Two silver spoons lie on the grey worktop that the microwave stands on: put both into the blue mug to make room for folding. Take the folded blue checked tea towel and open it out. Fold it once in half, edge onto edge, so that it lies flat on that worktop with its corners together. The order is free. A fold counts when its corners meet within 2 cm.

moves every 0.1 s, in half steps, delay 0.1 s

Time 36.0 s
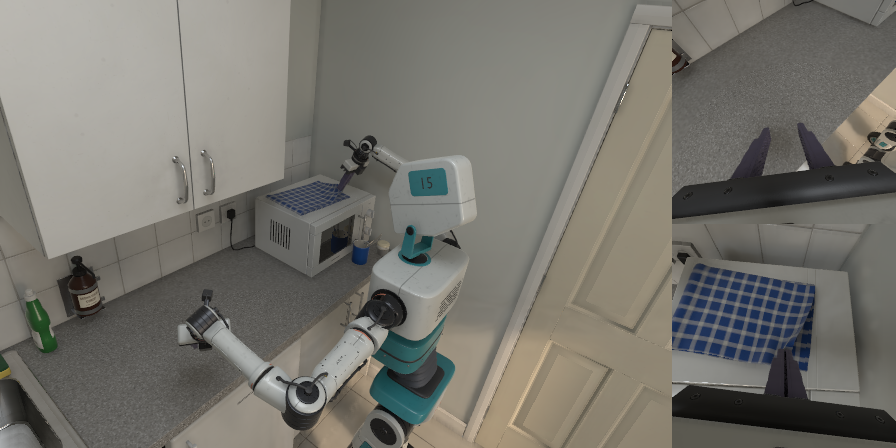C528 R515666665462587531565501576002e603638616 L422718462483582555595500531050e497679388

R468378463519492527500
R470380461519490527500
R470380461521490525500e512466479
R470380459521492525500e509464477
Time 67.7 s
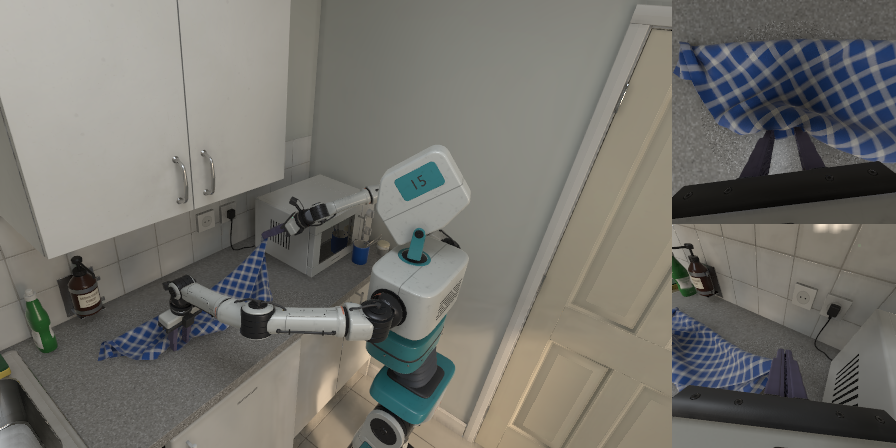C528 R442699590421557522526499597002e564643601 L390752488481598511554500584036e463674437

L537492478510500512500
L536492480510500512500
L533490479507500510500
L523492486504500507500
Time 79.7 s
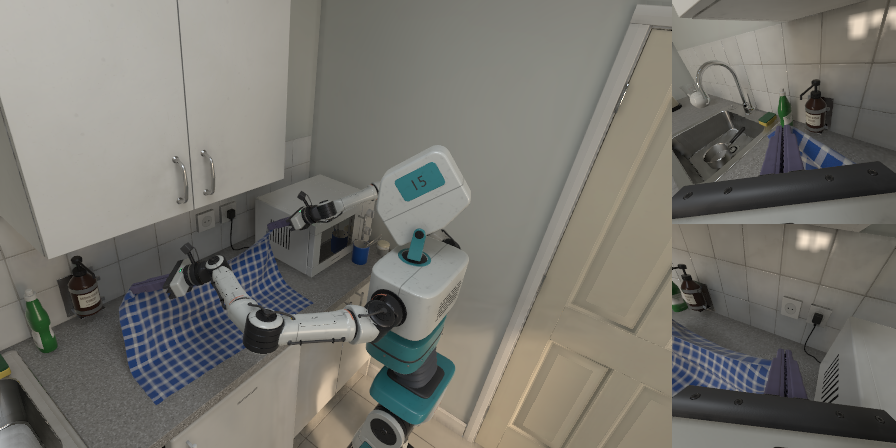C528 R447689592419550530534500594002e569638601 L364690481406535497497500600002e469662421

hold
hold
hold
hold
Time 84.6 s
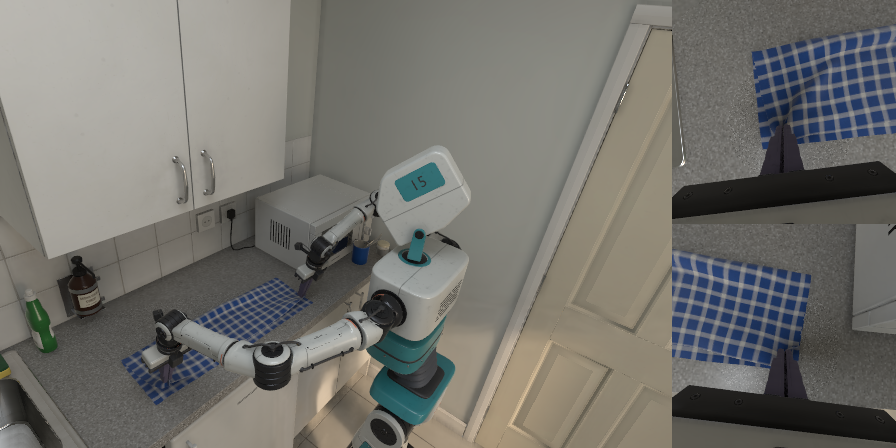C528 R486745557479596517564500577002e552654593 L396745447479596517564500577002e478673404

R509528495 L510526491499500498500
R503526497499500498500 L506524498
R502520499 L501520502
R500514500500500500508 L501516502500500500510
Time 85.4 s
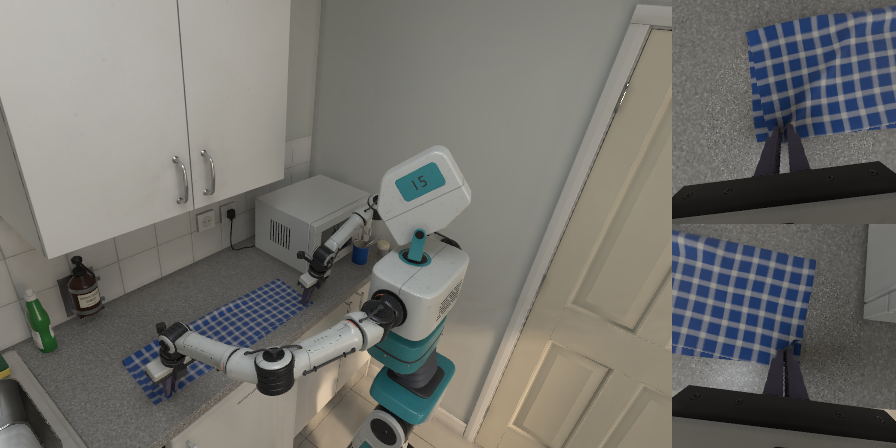C528 R488752556480597517563500577009e551657593 L398752446480596517563500577012e479675404

R498502501500500500497
hold
hold
hold
R500502500500500500506
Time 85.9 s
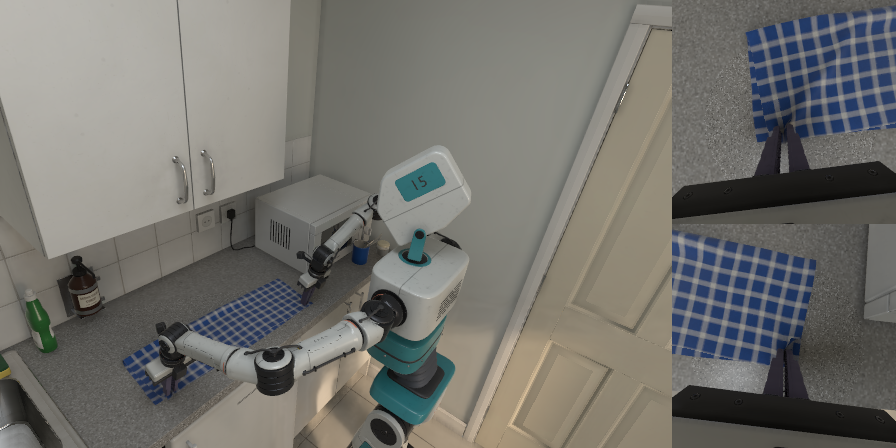C528 R488752556480596516563500577004e551657593 L398752446480596517563500577011e479675404

hold
hold
hold
hold
R500502500499500498508 L498502501500500500511
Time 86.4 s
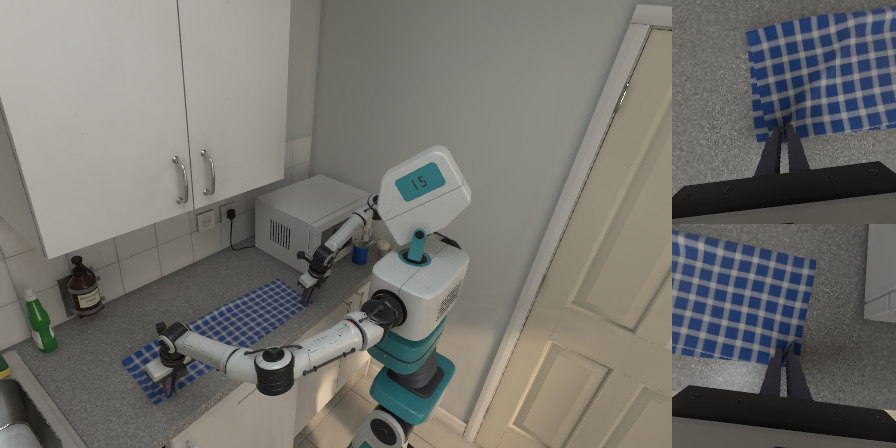C528 R488752556479596517563500577009e551657593 L398752446480596517563500577011e479675404

R501502504 L497502497
R504502507500500500509 L493502492500500500523
R507502508 L490502488
R507502508 L491502490
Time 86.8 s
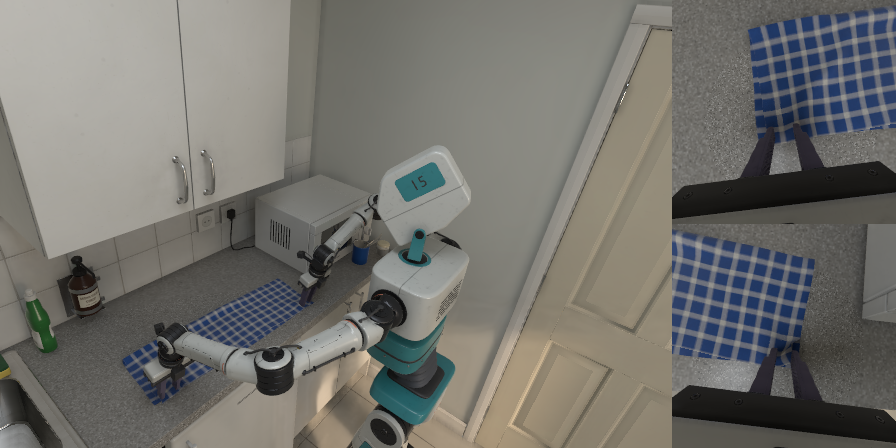C528 R489752557480597516563500577026e552657594 L396752444480596517563500577034e478675404

R505502509 L491502490
R505502509 L491502490
L493502492
hold
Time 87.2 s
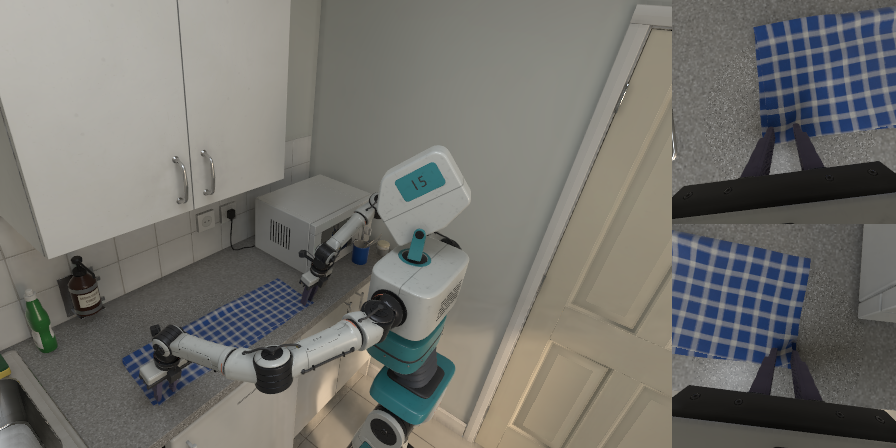C528 R490752559480597516563500577026e553657596 L395752443480596517563500577034e478675405

hold
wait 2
R502476499 L501478497
R505448496 L505450496501500502500
R517422486505492509500 L518422490507500508500
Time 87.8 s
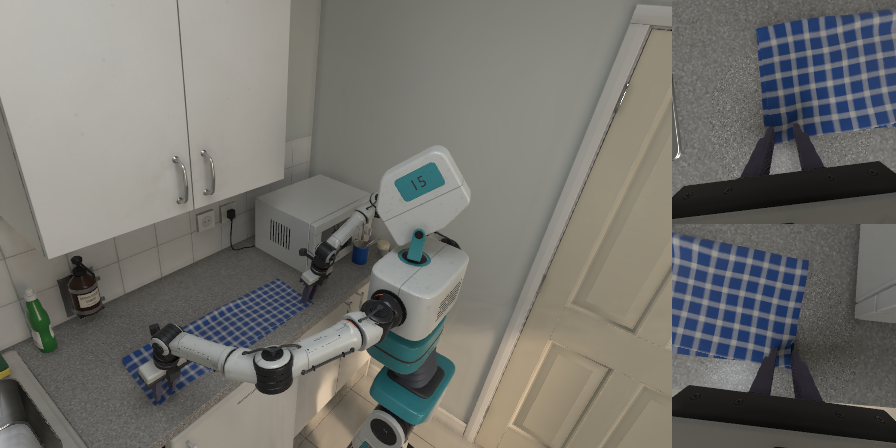C528 R490747558480597516563500577026e554654596 L395747442479596517563500577034e479674403

R530410476511486515500 L531408478511500513500
R538402469514484519500e537422492 L539402471514500517500
R536408468514482517500 L539410471514500517500
R524444482507488510500 L526446481509500510500
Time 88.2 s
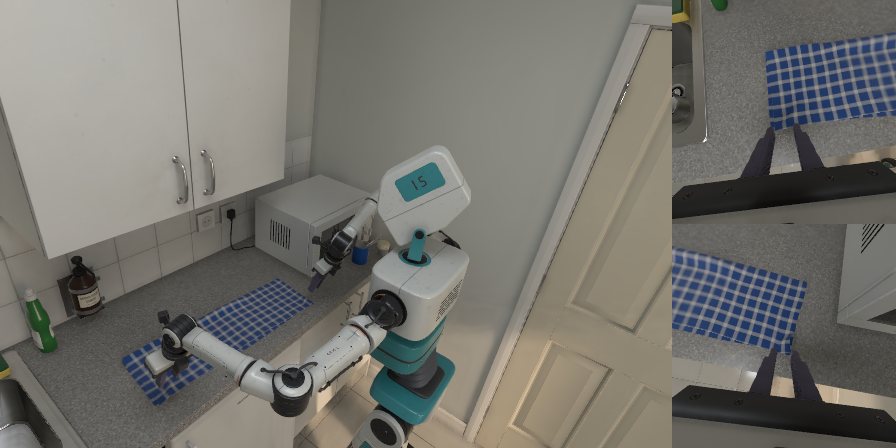C528 R498726552465591522553500585026e562639595 L403727436467591525563501578034e493677390

L509482495
hold
L497502503
R499500498
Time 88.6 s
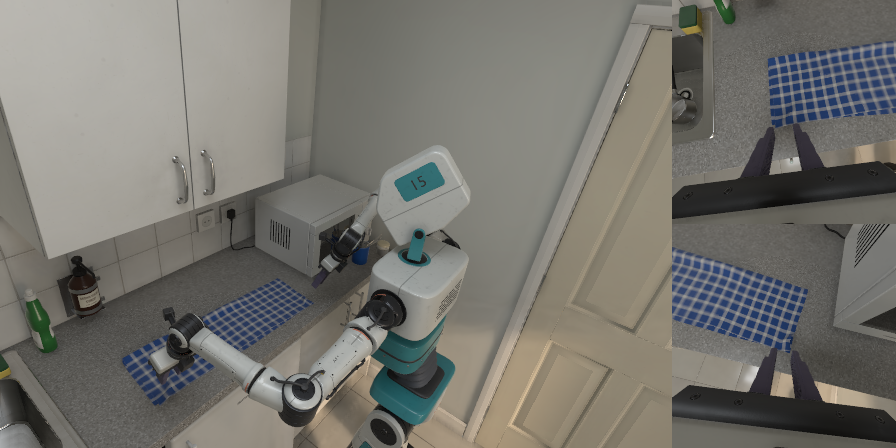C528 R499724552463591522552500586026e563637595 L404724436467590527563500578034e494678389

hold
R500500500
hold
hold
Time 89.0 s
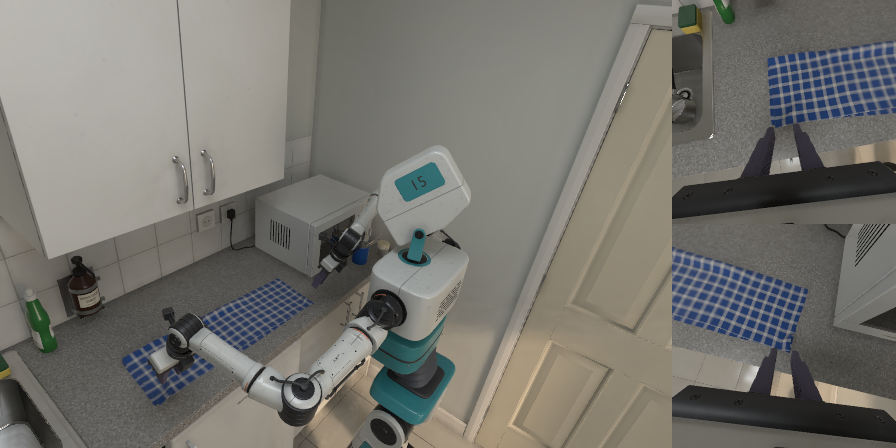C528 R499724552464591522552500586026e563637595 L404724436467590527563500577034e494678389

hold
hold
hold
hold
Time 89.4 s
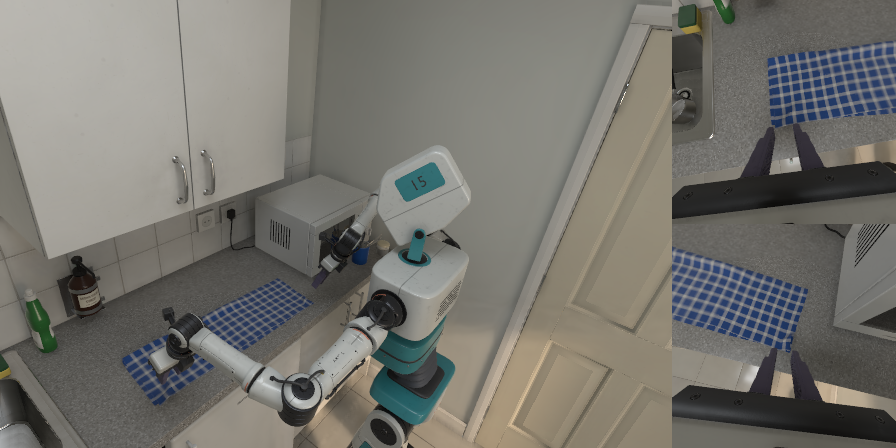C528 R499724552464591522552500586026e563637595 L404724436467590527563500577034e494678389

hold
hold
hold
hold
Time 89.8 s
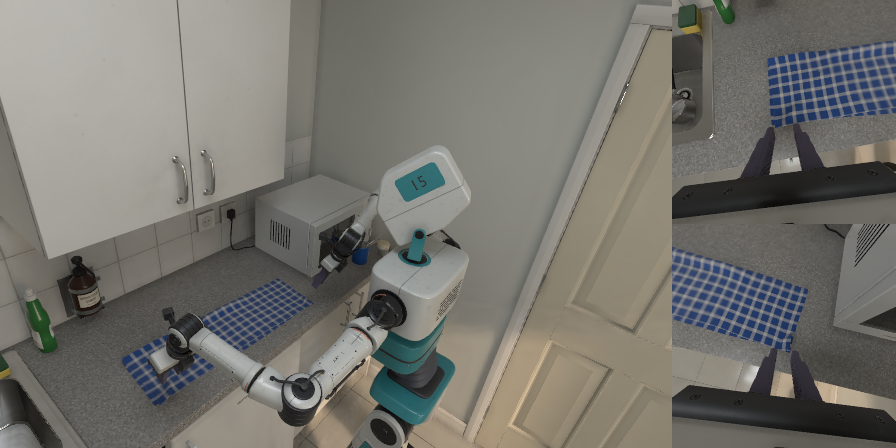C528 R499724552464591522552500585026e563637595 L404724436467590527563500577034e494678389

done
